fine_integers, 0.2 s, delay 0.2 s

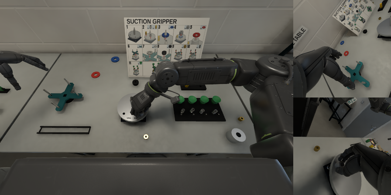R 318 23 73, 3 4 -100, -51 86 2, 20, tips 12 23 105, 19 54 105, 5 56 105, -9 36 47, -18 35 43. L 381 398 222, 0 0 -100, -90 43 0, 81, tips 13 10 103, 18 -89 104, 3 -90 105, -11 -90 102, -24 -88 86. Base. Head 0 57. Camera 122 2 496, 54 0 -84, 0 -100 0
31755,2286,7310,-8167,29910,495,1972,1199,2279,10452,1937,5387,10502,478,5634,10506,-894,3599,4684,-1838,3494,4272,38149,39802,22163,-16767,26563,-31,8060,1266,1035,10330,1773,-8905,10425,334,-8954,10525,-1054,-9011,10210,-2366,-8788,8574,0,0,0,10,9990

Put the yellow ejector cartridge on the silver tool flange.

31777,2285,7293,-8166,29910,493,3363,1199,1579,10452,1937,6187,10502,478,6216,10498,-891,3470,5337,-1743,3369,4821,38165,39790,22153,-16763,26561,-19,8060,1264,1034,10330,1775,-8904,10425,334,-8954,10525,-1056,-9011,10210,-2367,-8788,8574,0,5,1,6,9988
